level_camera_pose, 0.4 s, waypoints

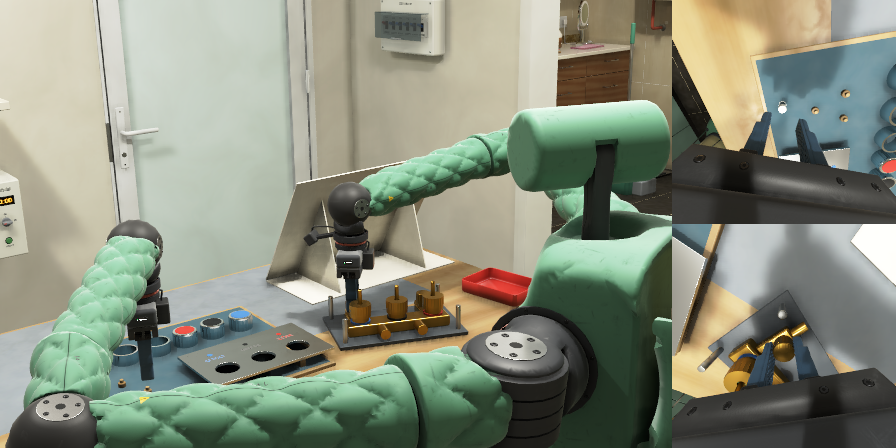R 12 687 1716, 0 100 0, 13 0 99, 26. L -333 649 1366, 0 100 0, -23 0 97, 35. Camera 737, -1 29 96, 100 3 0
R503672679500600500513500599026 L417662592500600500477500597035

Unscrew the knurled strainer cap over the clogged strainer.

R503672679500600500442500581000
